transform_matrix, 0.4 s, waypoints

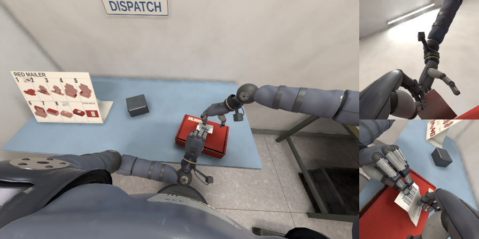R 479 -67 927, -7 -15 -99, 11 98 -15, 65, tips 15 7 124, 21 87 125, 4 87 125, -12 88 122, -28 90 109. L 419 -25 948, 97 -15 -20, -20 3 -98, 0, tips 15 -38 124, 23 -51 125, 7 -49 124, -10 -43 56, -22 -42 51. Base. Camera 120 17 1438, 56 14 -82, 24 -97 0
right matrix: -0.992 0.106 -0.074 0.479 0.116 0.982 -0.147 -0.067 0.057 -0.154 -0.986 0.927; gripper: 0.065; thumb: 0.015 0.007 0.124; index: 0.021 0.087 0.125; middle: 0.004 0.087 0.125; ring: -0.012 0.088 0.122; little: -0.028 0.090 0.109
left matrix: -0.156 -0.201 0.967 0.419 -0.988 0.027 -0.154 -0.025 0.005 -0.979 -0.202 0.948; gripper: 0.000; thumb: 0.015 -0.038 0.124; index: 0.023 -0.051 0.125; middle: 0.007 -0.049 0.124; ring: -0.010 -0.043 0.056; little: -0.022 -0.042 0.051
base: 0.000 0.000 0.000

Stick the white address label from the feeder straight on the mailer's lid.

right matrix: -0.992 0.105 -0.074 0.478 0.115 0.982 -0.147 -0.067 0.058 -0.154 -0.986 0.927; gripper: 0.066; thumb: 0.015 0.006 0.124; ring: -0.012 0.087 0.122
left matrix: -0.155 -0.202 0.967 0.421 -0.988 0.026 -0.153 -0.025 0.005 -0.979 -0.204 0.941; thumb: 0.016 -0.045 0.122; index: 0.023 -0.049 0.124; middle: 0.006 -0.045 0.122; ring: -0.010 -0.044 0.056; little: -0.021 -0.042 0.051
